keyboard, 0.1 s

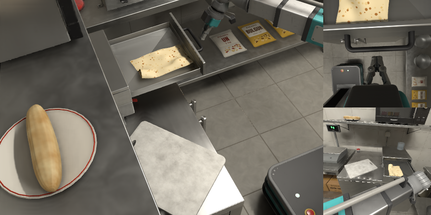R 88 932 1074, -46 87 -19, -37 0 93, 0. Camera 1055, -6 79 61, 100 8 0

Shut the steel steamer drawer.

> a6 s3
